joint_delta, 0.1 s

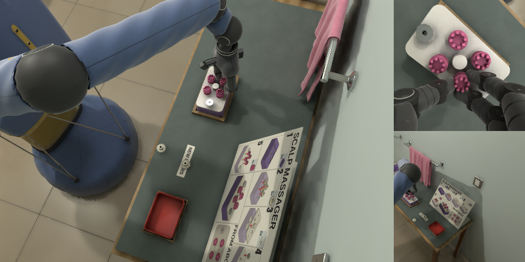R joints 123 -10 -116 86 -60 34 52, 692 295 87, 0 0 -100, -73 68 0, 3, tips 0 -16 176, 15 17 178, -15 1 176. Torso joints 479. Camera 942 -239 1114, -23 30 -93, 87 48 -5

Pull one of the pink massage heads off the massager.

R505499496502506505468497t500510496i500484494m500500500
